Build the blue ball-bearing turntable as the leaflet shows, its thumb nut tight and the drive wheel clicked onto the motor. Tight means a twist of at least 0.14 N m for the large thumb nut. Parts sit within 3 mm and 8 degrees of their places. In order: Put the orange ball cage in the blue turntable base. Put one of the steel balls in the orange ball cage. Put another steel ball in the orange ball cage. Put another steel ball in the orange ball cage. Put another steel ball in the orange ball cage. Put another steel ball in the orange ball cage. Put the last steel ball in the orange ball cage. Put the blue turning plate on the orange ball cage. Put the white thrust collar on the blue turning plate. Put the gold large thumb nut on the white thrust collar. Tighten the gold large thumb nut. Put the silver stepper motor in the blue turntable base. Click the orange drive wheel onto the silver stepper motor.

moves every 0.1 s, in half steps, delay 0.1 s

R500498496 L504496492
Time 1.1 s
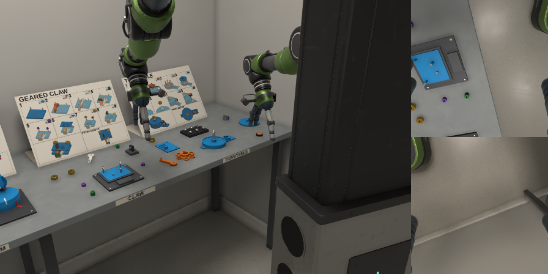C524 R547632561500600500467500594126t500425646i512574647m488574647e569545501 L442619537500600500534500406126t500575645i512426647m488426647e461525479

R499498498501498502500 L499498492503500501500e500506500
R497498499504492505500 L495502493504500500500e500518489
R497502499507486508500 L489510493507498502500e498532477
R496506500511480511500 L485514493511496502500e498540473
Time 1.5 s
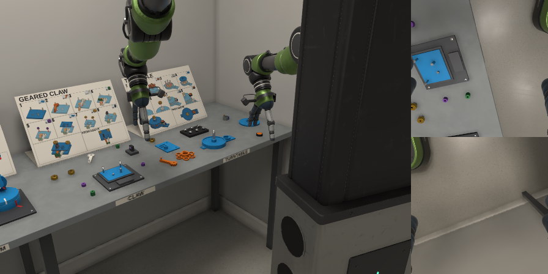C524 R547632561498600501464499593126t500425646i512574647m488574647e569545500 L442620537500600501534501406126t500575645i512426647m488426647e461526478

R493508498511474513500 L478518491514496503500e498544467
R491506499512470515500 L473520491517496504500
R490506497512466515500 L471522490517496506500
R490504497513464517500 L472520487517494506500
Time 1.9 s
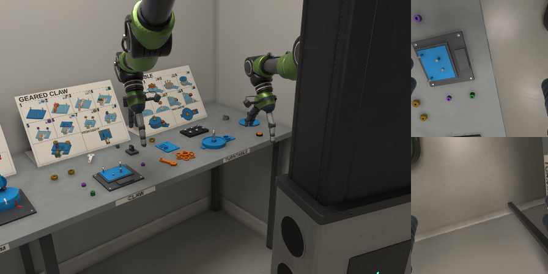C524 R545633561490599506451490587126t500425646i512574647m488574647e570550496 L438624537498600509536509407126t500575645i512426647m488426647e461535472

R492504495512462515500 L471516485517494506500
R495502491512462515500 L472514483517494506500
R495498491513462512500 L474512482517496506500
R498498488512460510500 L475512479517496506500
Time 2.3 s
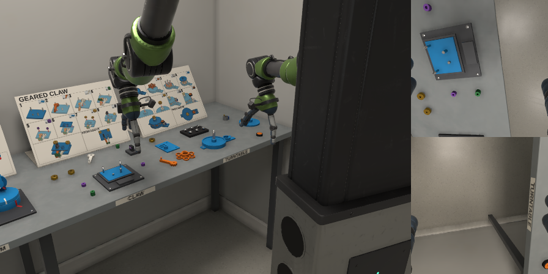C524 R544634561479597509435479573126t500425646i512574647m488574647e572555490 L433627535494598518538519410126t500575645i512426647m488426647e461544464

R497496486512460510500 L476508477517494506500
R500494483512460508500 L478504476517494506500
R501494480512460508500 L482500475518494508500
R503494480511460507500 L483498472518496508500
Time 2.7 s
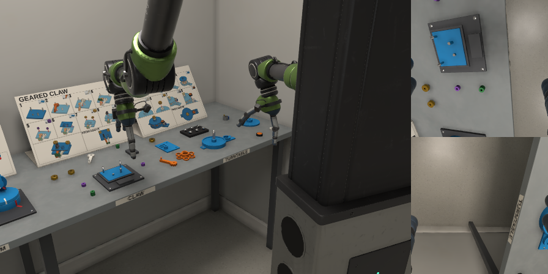C524 R543633559471595510421470554126t500425646i512574647m488574647e574559484 L428628532489596528540530413126t500575645i512426647m488426647e462552455

R505494479510460505500 L484494468518496508500
R507490478510460503500 L483492466517494506500
R510490475511460502500 L485488465515494507500
R514488474511460500500 L484486463515494507500
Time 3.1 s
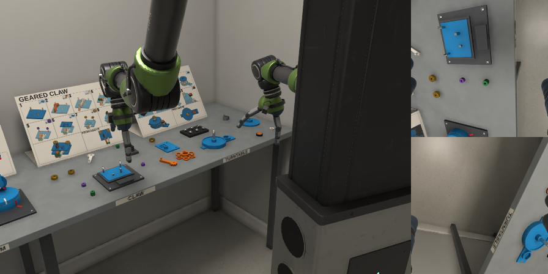C524 R544632556466594508412465532126t500425646i512574647m488574647e576563477 L425627527484592537541540418126t500575645i512426647m488426647e465559445

R515488471510460498500 L488484462516496509500
R517488472510460498500 L488482457516496509500
R517486472509458497500 L491478454516496509500
R519486471509458497500 L491474454516494509500
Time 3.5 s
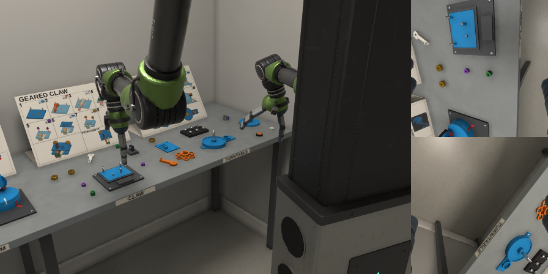C524 R546631552465594506407465512126t500425646i512574647m488574647e579566470 L423625521479588544541548423126t500575645i512426647m488426647e469565434

R520484469509460495500 L493470453516494509500
R522484468508460493500 L493466453516494509500
R524482468507460491500 L496462450516496509500
R526480467507460489500 L498460449516496509500
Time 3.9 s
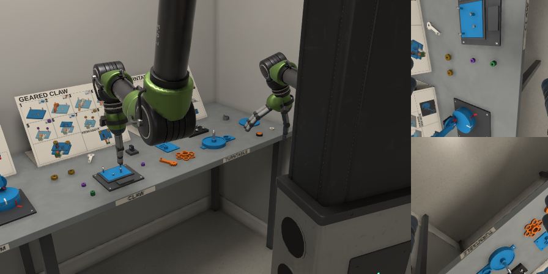C524 R550628547467594502407468484126t500425646i512574647m488574647e582569462 L421620513473581552541558430126t500575645i512426647m488426647e473569424

R528476466507460489500 L501458446516494509500
R530474467508460488500 L505454445517494511500
R532474467508462486500 L507452444515494512500
R535474468507462485500 L508448441515494512500
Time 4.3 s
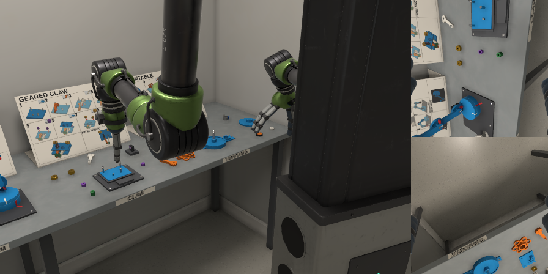C524 R554624541473596499411475461126t500425646i512574647m488574647e584571455 L422612504467574558539567437126t500575645i512426647m488426647e479571413

R537472467506462483500 L510444441514494510500
R539468466506462483500 L512442440516496509500
R542466465506464481500 L512438440515496512500
R543466467506464481500 L512438440515496512500
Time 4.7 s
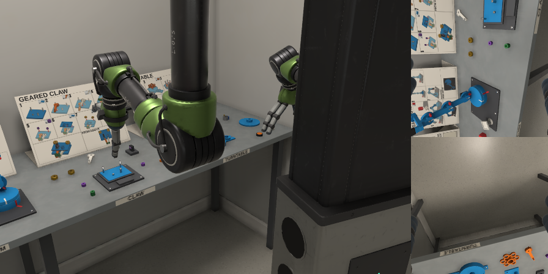C524 R561619536483599498420485441126t500425646i512574647m488574647e587572448 L423603495461567563537574444126t500575645i512426647m488426647e486572402

R542466469506466481500 L513438444515494512500
R539468473504470482500 L513442450512496510500
R533472479504476483500 L512448459512496508500
R526478484503482486500 L511456466508498505500
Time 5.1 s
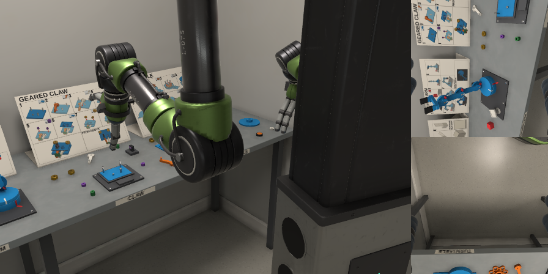C524 R568614531495600499432495427126t500425646i512574647m488574647e590572440 L425592486455559567533581451126t500575645i512426647m488426647e493572393

R515484490503488490500 L508470476506498504500
hold
R503496497
hold
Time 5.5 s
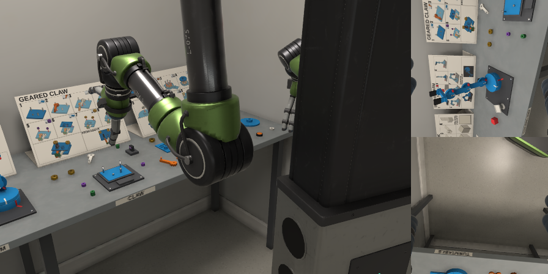C524 R571611530500600500437500422126t500425646i512574647m488574647e591572437 L426588482453556568532583454126t500575645i512426647m488426647e497571388

hold
L501498497
R501498497
R501498497500498500500
R502496495 L500496496
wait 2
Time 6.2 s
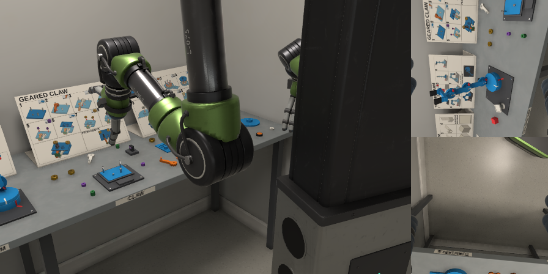C524 R571611530500600500438500422126t500425646i512574647m488574647e591572437 L426588482453556568532583454126t500575645i512426647m488426647e497571388

hold
L501500497
B502499501
B507498503
R500500500 B515496507
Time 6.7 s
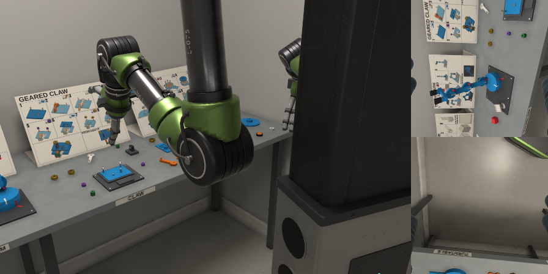C524 R571611530500600500438500422126t500425646i512574647m488574647e591572437 L426587482453556568532583454126t500575645i512426647m488426647e497571388

B523494511
B531491514
L501502508 B538489517
B544488520
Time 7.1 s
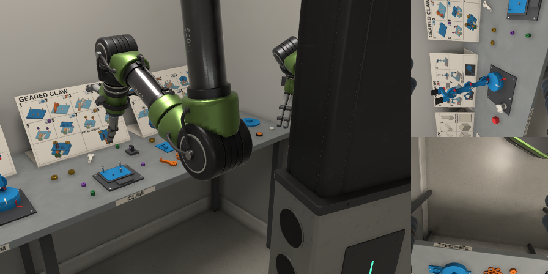C524 R567611539500600500440500420126t500425646i512574647m488574647e590572447 L423587487451556567533583455126t500575645i512426647m488426647e497571396

L501500504 B549487523
B554486525
B558485526
B560484528
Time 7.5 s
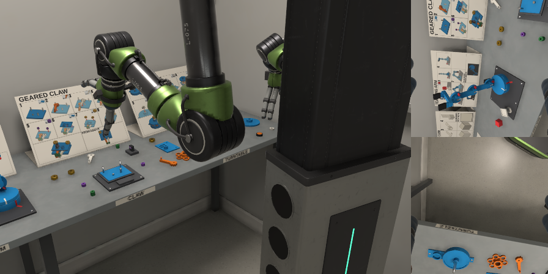C524 R556611561500600500446500416126t500425646i512574647m488574647e585572471 L416587500447556564536583457126t500575645i512426647m488426647e495571414

B562484529
B564483530
B565483529
B564483529
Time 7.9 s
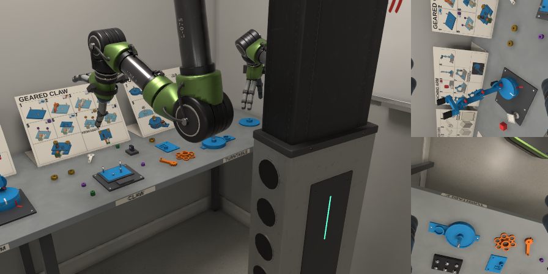C524 R540611588500600500453500412126t500425646i512574647m488574647e576572501 L406587516442556559539583460126t500575645i512426647m488426647e492571436

B562484528
B559485528
B555486526
B550487523
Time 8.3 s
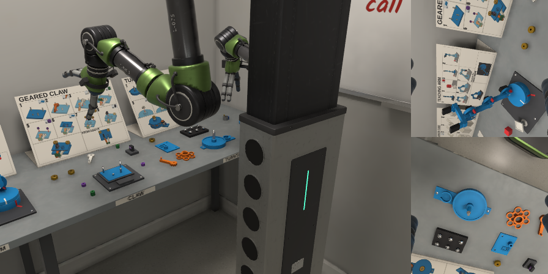C524 R521611615500600500460500408126t500425646i512574647m488574647e565572530 L394587531437556554542583463126t500575645i512426647m488426647e486571458

B545488520
B539489518
B532491515
B525493512
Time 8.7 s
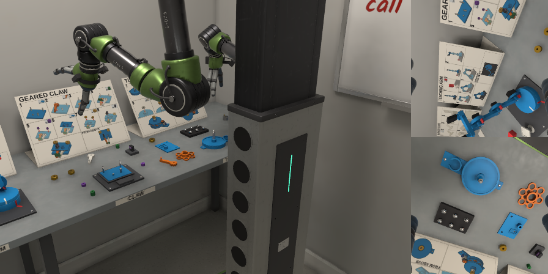C524 R506611632500600500466500406126t500425646i512574647m488574647e555572550 L384587541434556550545583466126t500575645i512426647m488426647e481571474

B518495508
B510497505
hold
hold
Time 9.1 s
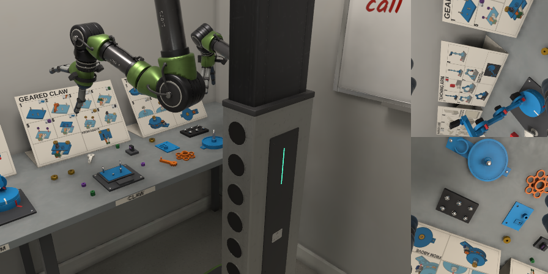C524 R500611640500600500468500405126t500425646i512574647m488574647e551572559 L380587546433556548545583467126t500575645i512426647m488426647e479571481

hold
hold
hold
hold
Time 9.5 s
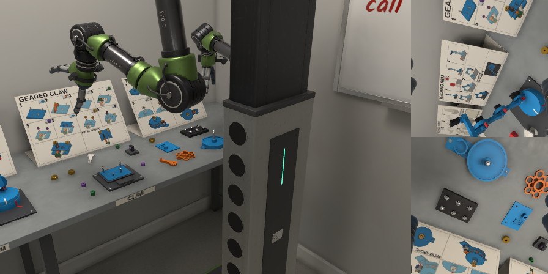C524 R500611639500600500469500405126t500425646i512574647m488574647e550572559 L380587544432556548545583468126t500575645i512426647m488426647e479571481

hold
hold
hold
hold
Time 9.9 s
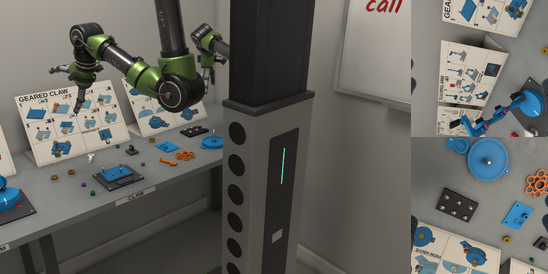C524 R499611640500600500469500405126t500425646i512574647m488574647e550572559 L380588545433556548546583467126t500575645i512426647m488426647e479571481

hold
hold
hold
R502506499e500506500 L502506499e500506500
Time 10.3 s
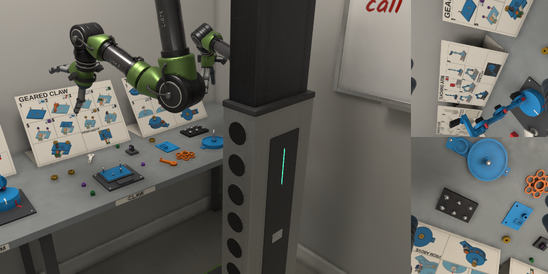C524 R499611639500600500469500405126t500425646i512574647m488574647e550572559 L380587545433556548545583467126t500575645i512426647m488426647e479571481

R501518497e500518500 L501518497e500518500
R503534497e500536500 L503534497e500534500
R501550497e500548500 L501550497e502548499
R502564499e502554499 L502562499e504554499
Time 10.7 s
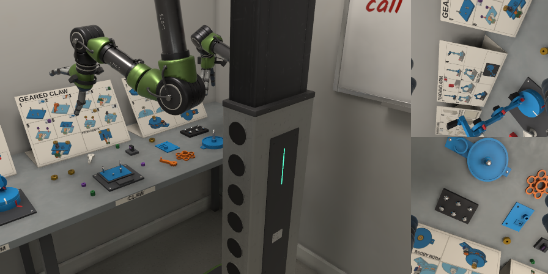C524 R499614639500600500469500405126t500425646i512574647m488574647e550575559 L380590545433556548545583467126t500575645i512426647m488426647e479573481

R502562499e500554500 L502562499e502554499
R502558499e502554499 L502560499e504554499
R501552497e500554500 L501554497e502554499
R501552497e500554500 L501552497e500554500
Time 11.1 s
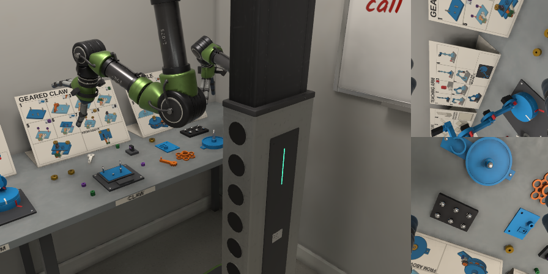C524 R500625639500600500469500405126t500425646i512574647m488574647e550584559 L380601545433556548546583467126t500575645i512426647m488426647e479582481

R501550497e500554500 L501548497e498554501
R502550499e500554500 L501550497e498554501
R502552499e500554500 L502552499e500554500
R500552500e498554501 L502552499e500554500
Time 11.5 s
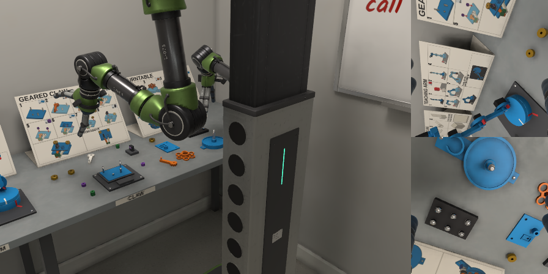C524 R500633639500600500469500405126t500425646i512574647m488574647e551593559 L380610545433556548545583467126t500575645i512426647m488426647e479591481

R501550497e498554501 L502548499e498554501
R501540497e499554503 L501540497e497554503
R501526497e499540503 L501526497e495542504
hold
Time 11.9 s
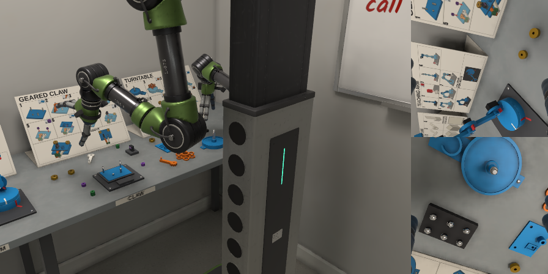C524 R500642639500600500469500405126t500425646i512574647m488574647e551602559 L380618545433556548545583467126t500575645i512426647m488426647e479601481

hold
hold
hold
hold
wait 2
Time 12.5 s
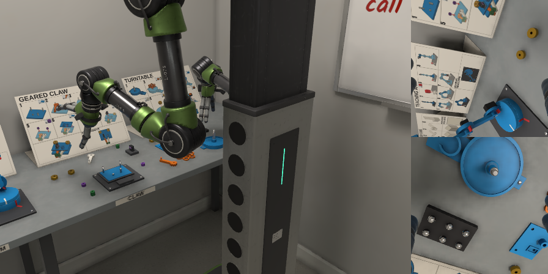C524 R499644639500600500469500405126t500425646i512574647m488574647e550605559 L380620545433556548545583467126t500575645i512426647m488426647e479603481

R502500499
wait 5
R497500493t500508500i500492500m500492500
R493500488500498500500t500512500i500488500m500488500
R488500479500496500500t500511500i500489500m500489500
R484500474500494500500t500510499i500490499m500490499
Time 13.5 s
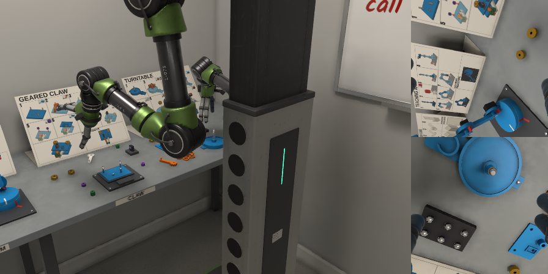C524 R499644638500600500469500405112t500435646i512564647m488564647e551605559 L380620545433556548545583467126t500575645i512426647m488426647e479603481

R480502469500492500500t500511500i500489500m500489500
R477504466500492500500t500511500i500489500m500489500
R475504462500492500500t500512500i500488500m500488500
R476504460500492500500t500511497i500489496m500489496
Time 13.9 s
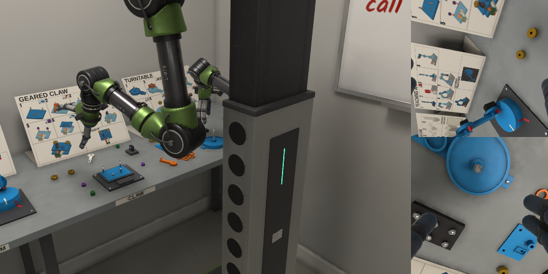C524 R495644633500600500473500404086t500448646i512551647m488551647e552605558 L380620545433556548545583467126t500575645i512426647m488426647e479603481

R477504462501490502500t500511492i500489491m500489491
R479502461501490502500t500513485i500487485m500487485
R477502462498490501500t500509493i500496497m500496497
R475502462498492501500t500511497i500493499m500493499
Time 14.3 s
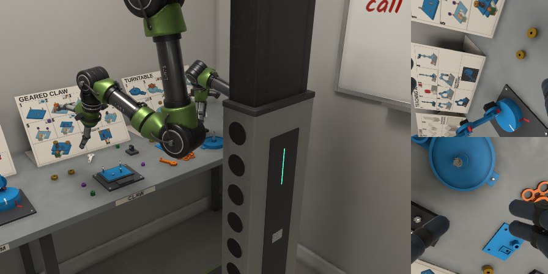C524 R491645627500600501478501402053t500464635i512534635m488534635e554605557 L380620545433556548545583467126t500575645i512426647m488426647e479603481

R473504463498492501500t500503495i500497495m500497495
R475504462500490500500t500507496i500494496m500494496
R475504462500490500500t500497497i500502497m500502497
R475504462500488500500t500503497i500497497m500497497
